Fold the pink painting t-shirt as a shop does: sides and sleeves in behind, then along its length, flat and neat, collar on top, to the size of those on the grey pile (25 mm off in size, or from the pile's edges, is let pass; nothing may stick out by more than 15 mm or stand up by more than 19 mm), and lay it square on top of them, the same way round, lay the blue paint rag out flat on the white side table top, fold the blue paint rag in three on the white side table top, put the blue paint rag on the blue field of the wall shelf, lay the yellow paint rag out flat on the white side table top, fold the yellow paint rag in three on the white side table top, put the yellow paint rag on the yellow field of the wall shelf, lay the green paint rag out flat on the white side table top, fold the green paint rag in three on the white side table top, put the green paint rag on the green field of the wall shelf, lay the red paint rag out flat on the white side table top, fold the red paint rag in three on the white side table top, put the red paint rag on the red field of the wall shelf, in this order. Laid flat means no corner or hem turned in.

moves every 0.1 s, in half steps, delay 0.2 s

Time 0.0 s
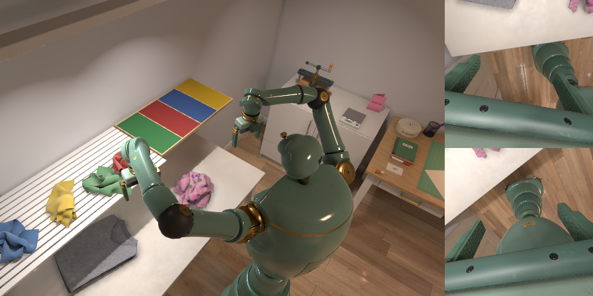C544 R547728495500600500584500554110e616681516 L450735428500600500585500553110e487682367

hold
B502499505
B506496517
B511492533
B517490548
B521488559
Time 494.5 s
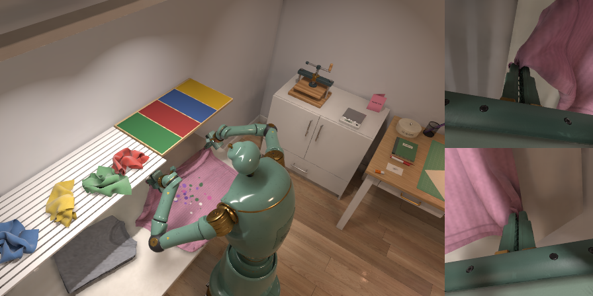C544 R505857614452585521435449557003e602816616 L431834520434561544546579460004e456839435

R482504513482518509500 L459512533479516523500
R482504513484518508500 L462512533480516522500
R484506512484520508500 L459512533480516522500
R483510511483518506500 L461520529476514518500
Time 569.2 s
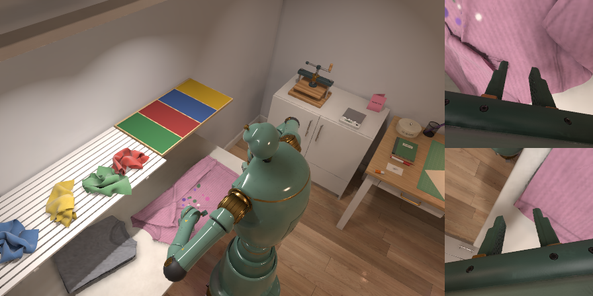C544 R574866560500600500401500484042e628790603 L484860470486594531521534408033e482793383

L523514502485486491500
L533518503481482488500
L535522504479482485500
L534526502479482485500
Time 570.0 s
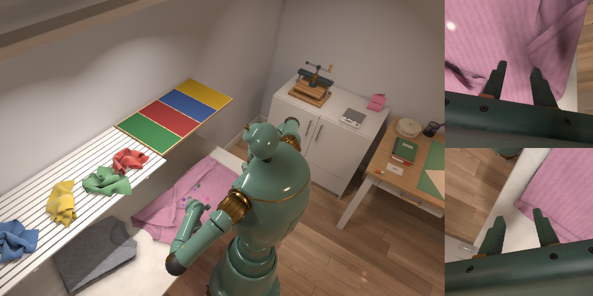C544 R574866560500600500401500484042e628790603 L495869472497600506546507411038e482812399

L507512500
hold
hold
hold
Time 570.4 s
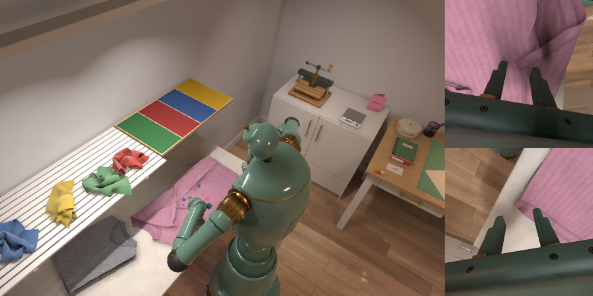C544 R574866560500600500401500484042e628790603 L498873472500600500552500414035e483814402

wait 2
L504506500500500500504
L506514499500500500505
L504518500
L504518500500500500494
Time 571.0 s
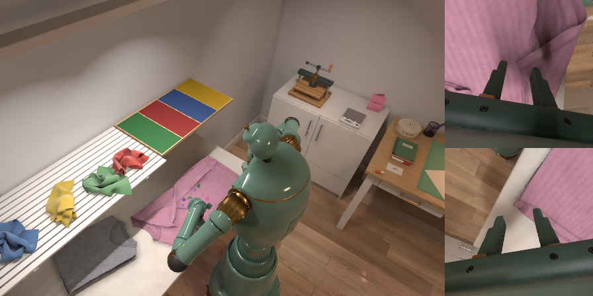C544 R574866560500600500401500484042e628790603 L499873472500600500552500414040e484815402

L503510501
L500504500500500500493
L498500501
L499500503500500500491
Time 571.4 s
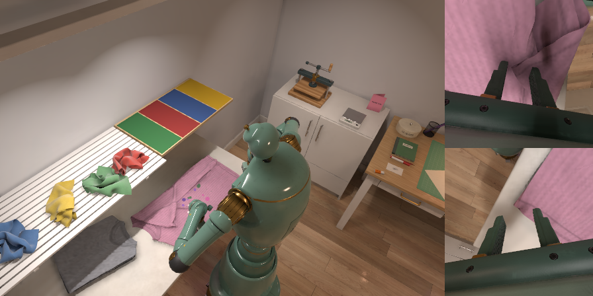C544 R574866560500600500401500484042e628790603 L499876472500600500552499414034e485816402

L499500503
L499500503503500501494
hold
L498500501500500500496
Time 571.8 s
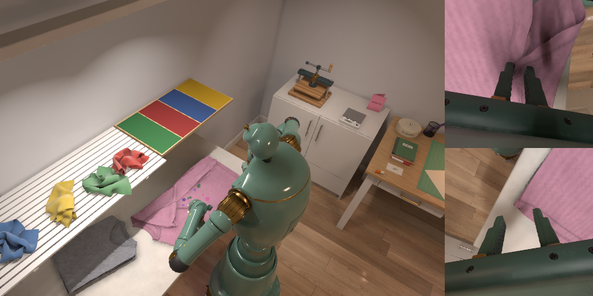C544 R574866560500600500401500484042e628790603 L499877472500600500552499414012e485816402

L497500502
L498500504500500500495
L498500504
L499500503
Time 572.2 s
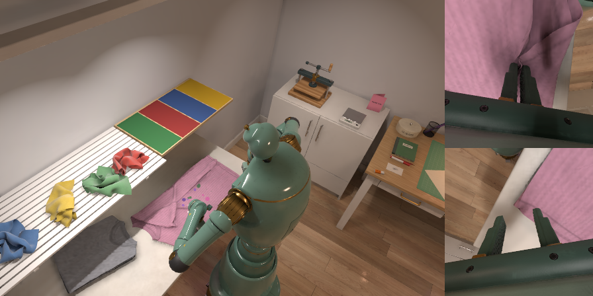C544 R574866560500600500401500484042e628790603 L499877473500600500552500414006e484816402

hold
hold
hold
R503528498500494500500
R505554497500492500500
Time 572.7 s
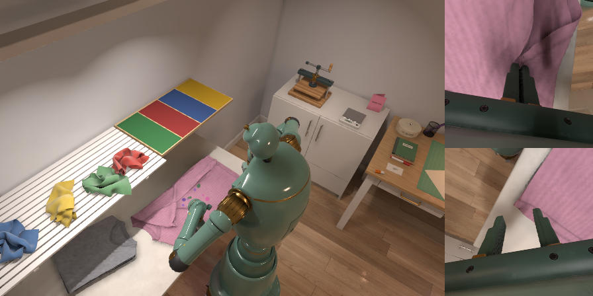C544 R574866560500600500401500484042e628790603 L498877473500600500552500414002e484816403

R505554497500494500500
R503540498
R503520501
hold
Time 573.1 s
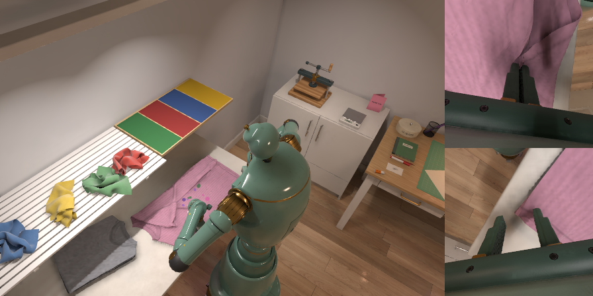C544 R574875560500600500402500480042e627794602 L498877473500600500551500414002e484817403

R500500500
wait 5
R500500500
R500502500
hold
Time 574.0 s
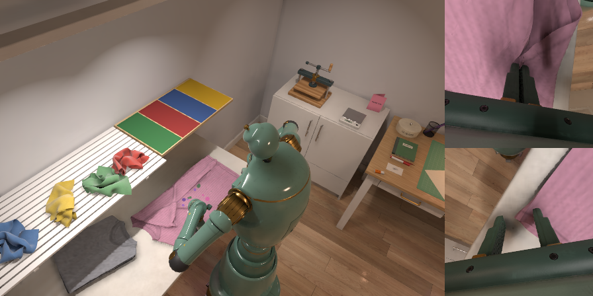C544 R574878560500600500402500479042e627795601 L498877473500600500551500414002e484816403

R500502500
R500502500
R502502499
R500504500
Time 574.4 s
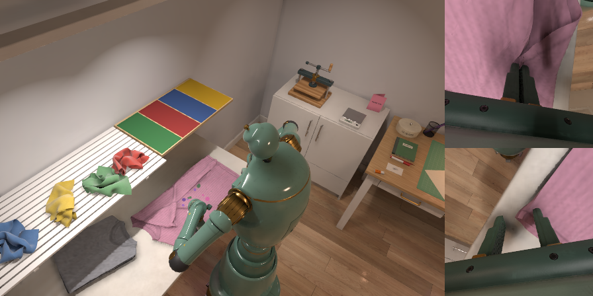C544 R574878560500600500402500479042e627796601 L498877473500600500551500414002e484816403

R497502499
R494502499500500500491
R492502498
R492502498502500499492
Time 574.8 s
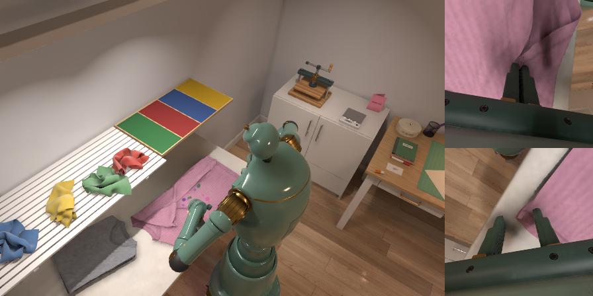C544 R574878560499600500402499479033e627796601 L498877473500600500551500414002e484816403

R492502498
R492502498500500500490
R490502499500500500490
R492502498499500498493
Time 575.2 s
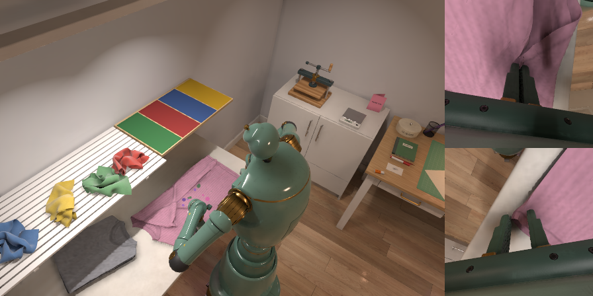C544 R572878559500600500402500479015e625797601 L498877473500600500551500414002e484816403

R492502498
R493502500500500500495
R494502499
hold
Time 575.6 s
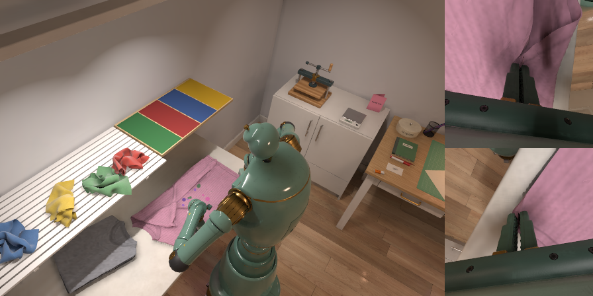C544 R570878559500600500402500479002e623798601 L498877473500600500551500414002e484816403

hold
hold
R500498500500502500500 L499490498
R500494500 L497478495
R500490500500504500500 L496464493498498501500
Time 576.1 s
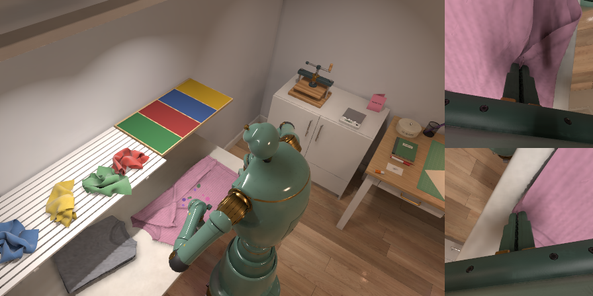C544 R570878559500600500402500479002e623798601 L498876473500600500551500414002e484816402

R502486499500506500500 L494454490498496501500
R501484502499508498500 L492448491499496498500
R498484504499510498500 L488448491500496496500
R494484506498516497500 L482450494503492493500
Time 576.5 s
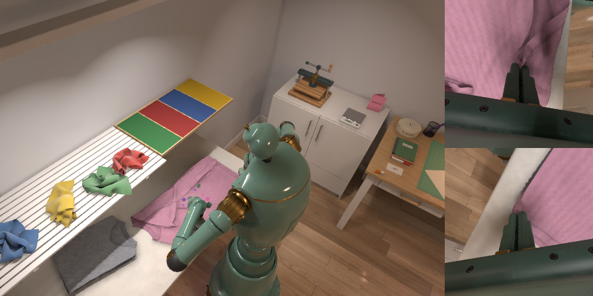C544 R570876559500600500402500482002e623797602 L497869472500600500553500415002e482813402

R494484509497522495500 L481450496504490491500
R492484510497524495500 L480452494503488489500
R489484509498524497500 L479456497504488491500
R487484510497526495500 L476462503506490491500
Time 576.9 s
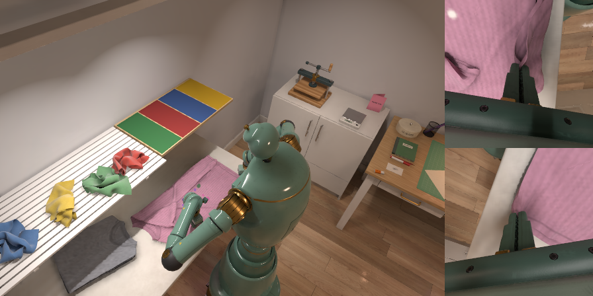C544 R569873560502600498400502494002e623795602 L494858471504600502557499418002e477805399

R486484511496528493500 L475468506507492493500
R482484513496530493500 L475472509510492496500
R482486513497530495500 L476476510508490497500
R482486516497530495500 L475478509508490497500
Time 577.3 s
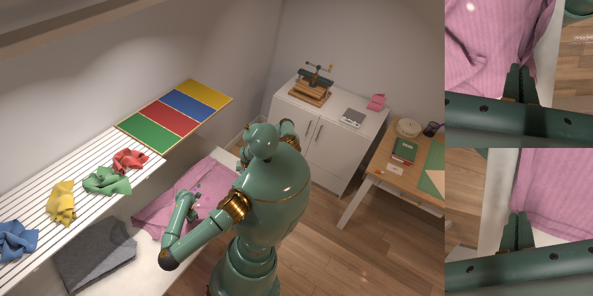C544 R566869563506600494402507517002e620793604 L488849471511599508564499423002e475797395

R482486516496530493500 L475480509510492496500
R481488514496530493500 L473484510511492498500
R481490514496528493500 L471488514511492498500
R479492515497528492500 L472494515511492498500
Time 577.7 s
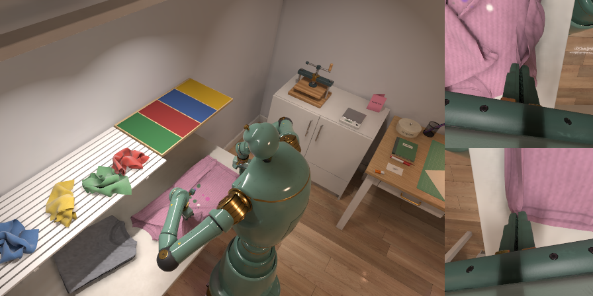C544 R562866566509599490409512539002e618792605 L482844473512598515569503427002e475793392

R480494517497530492500 L471500518511490498500e505508497
R480496517497530492500 L468504517511490498500
R477496517496528493500 L468504517511492498500
R477498517496528493500 L468504520513492499500
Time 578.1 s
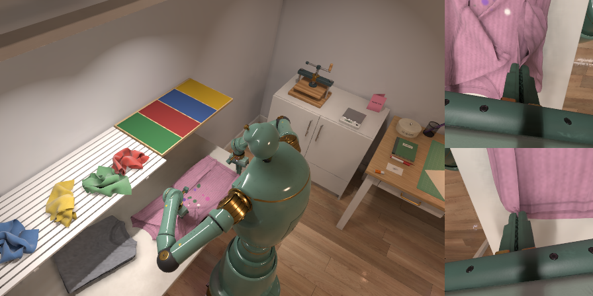C544 R558865569511598486419518555002e615791605 L477843476512597522573506432002e475794392

R480500517496530490500 L466508521512490497500
R479500515496530490500 L464514522508492495500
R478502514496528490500 L464520522506494494500
R479504515495528489500 L464522522506494494500
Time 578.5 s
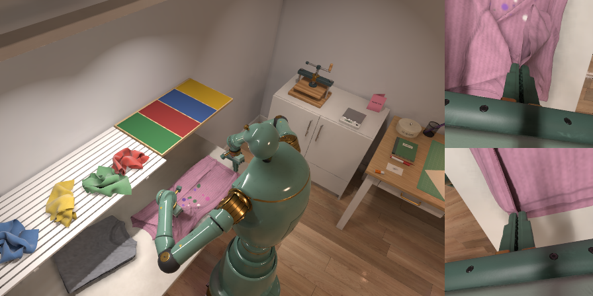C544 R553864573514597479436525573002e610791606 L468845481513594532578510438002e476797393

R479504515495528489500 L464524522505494492500
R479506515495526492500 L465524524504494491500
R481506514495524492500 L466526526501496490500
R482506513496520493500 L466526526495498489500
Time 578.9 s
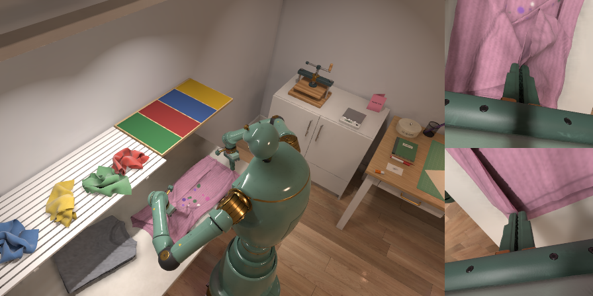C544 R548865576517595473453532582002e606791606 L461850485517592536580508441002e475801398

R484508512496518493500 L466528526492498486500
R486510511494516494500 L467530523490500487500
R486510508494514494500 L469530522490500487500
R490508506495512496500 L476522518493500488500
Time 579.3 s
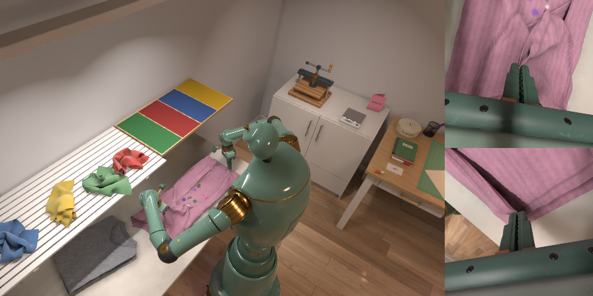C544 R544867580518592466470538588002e602793605 L453857492527591533582497442002e472807412

R494506506498510497500 L484514512496500493500
L492506505496500498500
hold
hold
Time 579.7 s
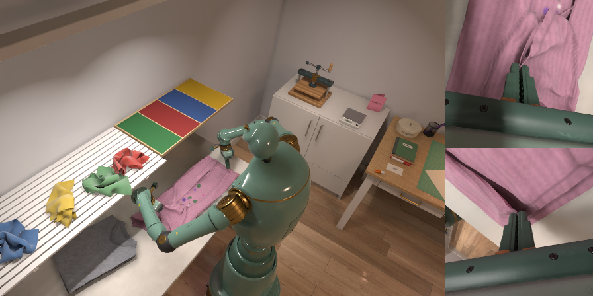C544 R542869581517591461478542588002e600794604 L448861495534590528581488442002e470808420

hold
hold
hold
L502498499
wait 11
R497500502499502498500 L499502503499500498500
R494500506 L498504508498500497500
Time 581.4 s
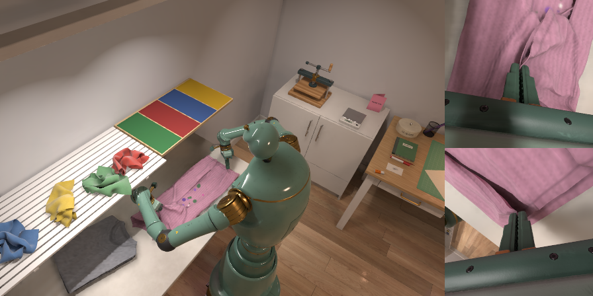C544 R542869581517591462479542588002e600794604 L448861495534590527581487442002e470808420

R490500511498504497500 L493508516495500496500
R487500513497506495500 L489512521492502495500
R487502513497506495500 L487514520492502495500
R488504515498506497500 L486514518492502495500
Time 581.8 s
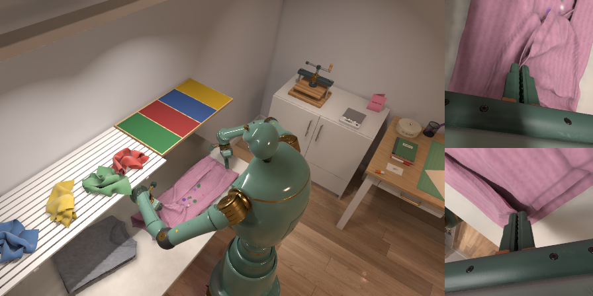C544 R541869582518590460481543588002e598794604 L447862497536590526580485442002e469808424

R487506517498504497500 L487516517491502496500
R486508516498504497500 L487518517491502496500
R489506512498504497500 L490514514492502498500
R493502507 L495508510494502499500
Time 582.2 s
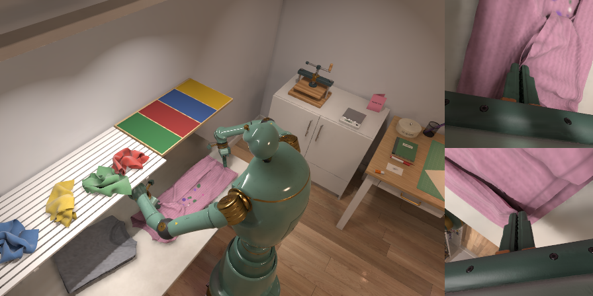C544 R538870586520588457486546588002e593795603 L444866501540589520578478442002e468807436

R498500504499502498500 L498502504497500499500
hold
R502500499500500500500 L502500499
hold
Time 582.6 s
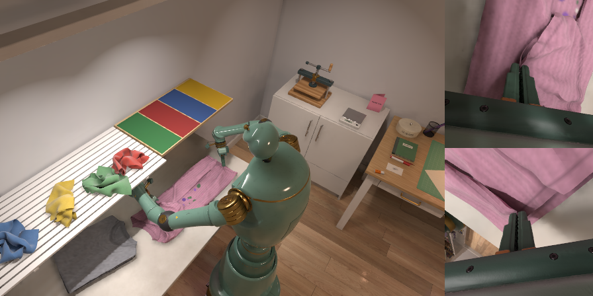C544 R536871588520587456489547587002e590795602 L442868504542590515577474442002e468806443

hold
L500498500
hold
hold
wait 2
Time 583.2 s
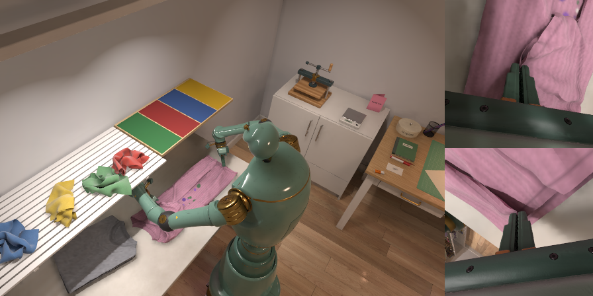C544 R536871588520587456489547587002e591796602 L442868504542590515577474442002e468807443

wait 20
L501500497
R497502502 L499506494497500499500
R492504505 L497510488496502498500
R492506505497500499500 L499512487498502497500
R493508504 L500512486498502497500
R494512501497500499500 L500512486498502497500
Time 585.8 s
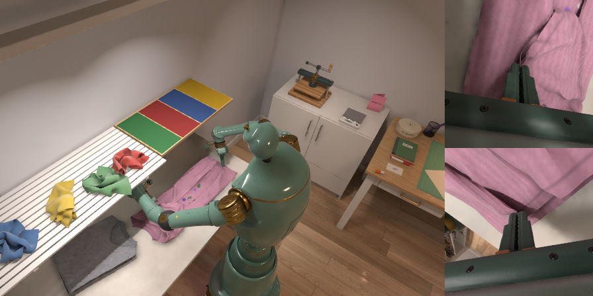C544 R534872588521587455489548587002e588796601 L442870502543589513576472442002e468807444

R495512503 L502512487498500497500
hold
R500502500500500500500 L501502497
hold
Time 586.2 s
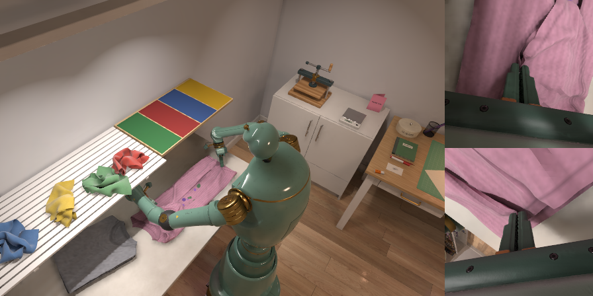C544 R533874589521586454489549586002e586798600 L442873500545588512575469442002e469807445

hold
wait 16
R500498500500500500516 L502498499499500498517
R498496501 L500494500
R496486505 L493486497
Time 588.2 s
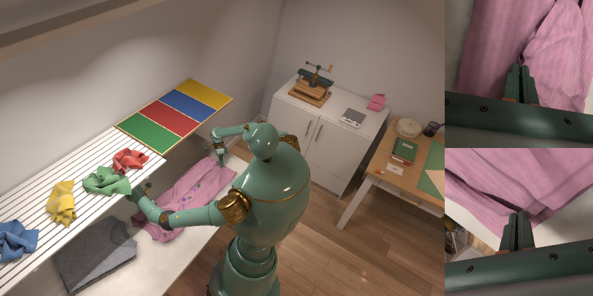C544 R533874589521586454489549586002e586798600 L442873499545588512575469442002e469807445

R495476510500500500509 L488476491501500502527
R500468514502496503500 L490466476502500503500
R507466515505492508505 L495462461505498504531
R517468513510486515500 L500468443509498506500
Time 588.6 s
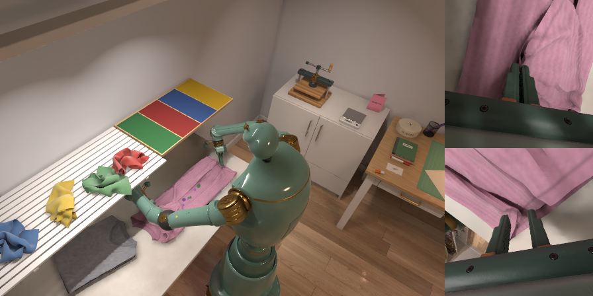C544 R532871591521586454488549586027e586796600 L440869498545588512576470442002e468806444

R522472510513480520505 L505476433514496510503
R523476507512478523500 L511482427516496511500
R525476506512480523503 L516486427515496509503
R526480505511480521500 L520490431512498509500
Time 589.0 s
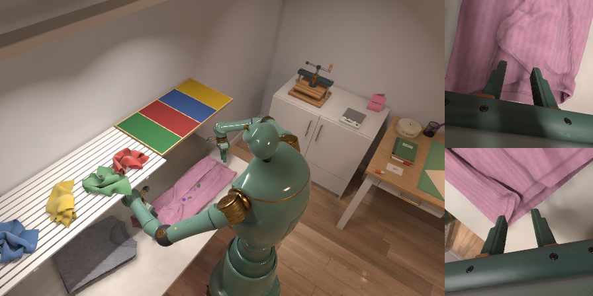C544 R536864594515592463472540587037e594792604 L440863486538590520579480442037e468805425

R526486505510480520500 L524494433511498510500
R527490502509480518500 L529498433511498510500
R528490499508480516503 L535502431509500511503
R526492500508480516500 L538504432508502509500
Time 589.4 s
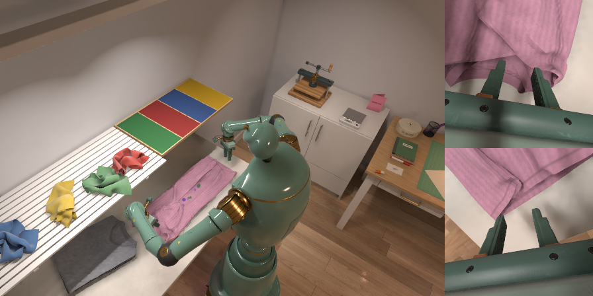C544 R542861595503596473451525584040e610789606 L446861469529591530581493442040e476801397

R524494501508482516500 L535502436508500509500
R519494500506486510500 L528500450507500507500
R513494499504490507500 L521500466503502505500
L510500482
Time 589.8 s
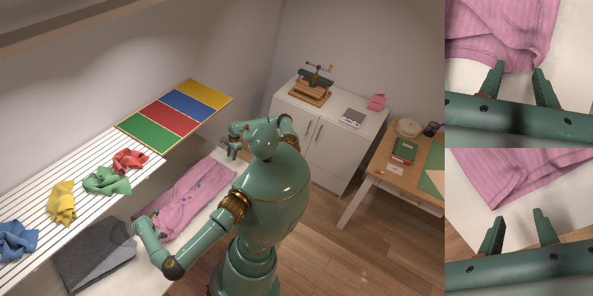C544 R547859595496598479438514577043e619787606 L453861455522591535581503442043e482789381

R503500501501498502504 L503498493500500500504
L502500499
R500500500500500500497
L500500500500500500497
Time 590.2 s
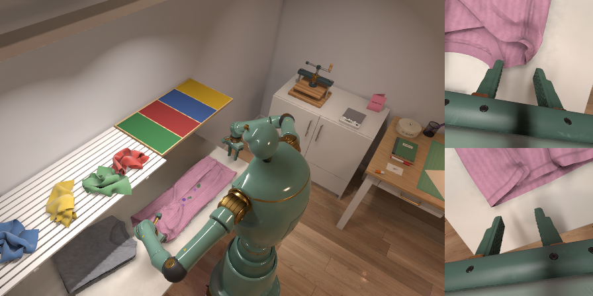C544 R548859595494598480436512576047e621787606 L455862453521591536581504442047e483785379

hold
hold
hold
L505500504
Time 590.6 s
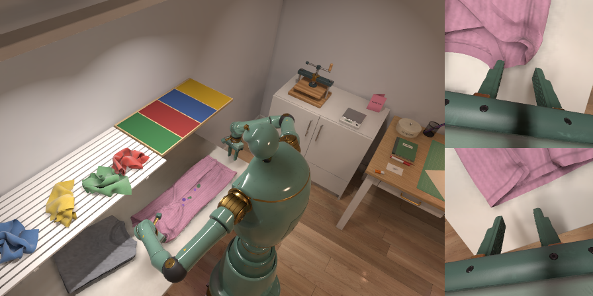C544 R548859595495598480436512576044e621787606 L455862453521591536581504442044e483785379

L508502509502500499493
L512502516501500497500
L515502521499500498496
L518502524
L518502524499500498495
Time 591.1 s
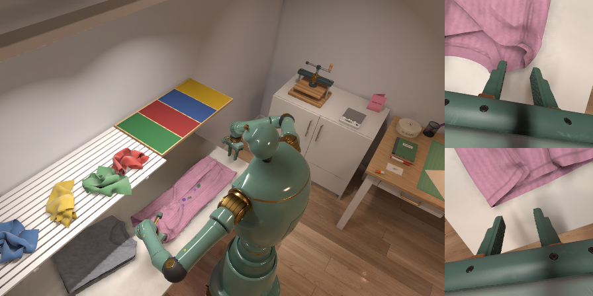C544 R548859595495598480436512576044e621787606 L456862455522591536581503442037e483787380

L518502524
L517502527499500498496
L518502524
L518504522501500497497
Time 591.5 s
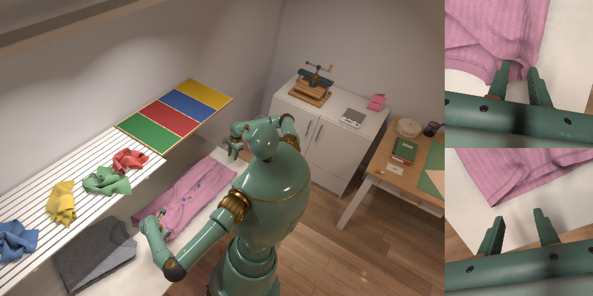C544 R548859595495598480436512576044e621787606 L460863461523591535581502442024e482792383

L517508520
L517514520
L516518518
L515520517
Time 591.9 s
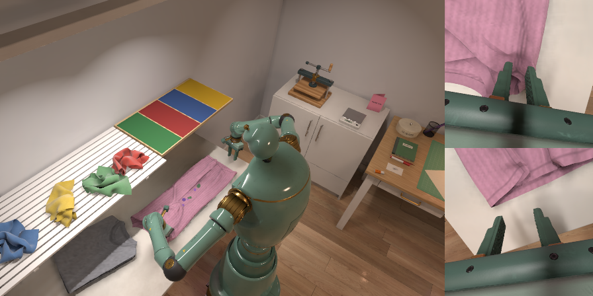C544 R548859595495598480436512576044e621787606 L464864466525590535581500442021e482795385

L511520514
L509520511500500500503
L503522501
L496522490500500500495
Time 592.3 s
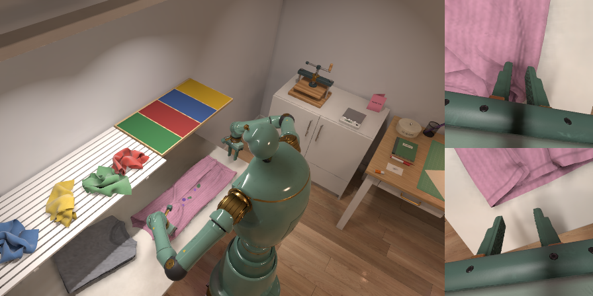C544 R548859595495598480436512576044e621787606 L467868469525590535581500442021e483800387

L491516482
L488510477
L484508475
L484506475
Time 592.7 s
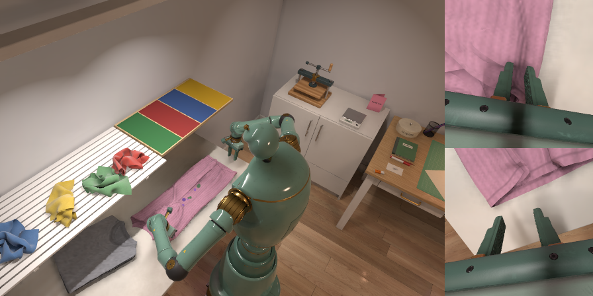C544 R548859595495598480436512576044e621787606 L466873467525590535581500441018e484801387

L485506472
L487506475
L490506480
L493504488
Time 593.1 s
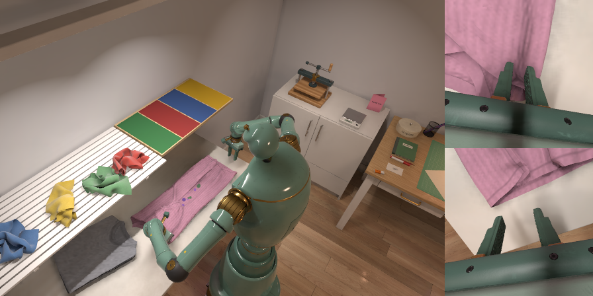C544 R548859595494598480436512576044e621787606 L463875462525590535581500441018e484800385

L496502493
hold
L499492498
L497480495498500501509
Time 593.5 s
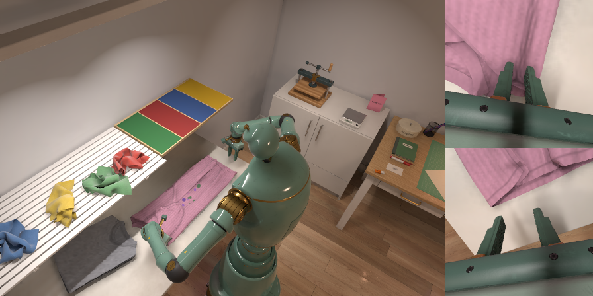C544 R548859595495598480436512576044e621787606 L461876459525590535581500441018e485799385

L487462487
L479450478500500500520
L472448470
L469454465
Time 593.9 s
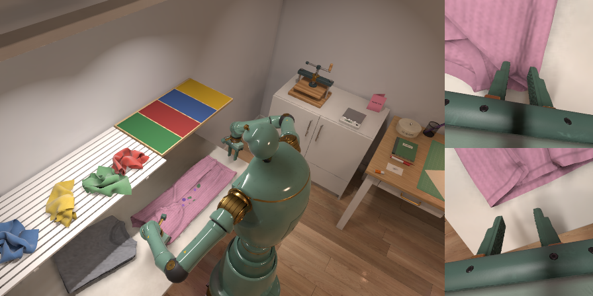C544 R548859595495598480436512576044e621787606 L459870457524591534581500442041e483793382

L481472477
L495492492
L500498500
hold
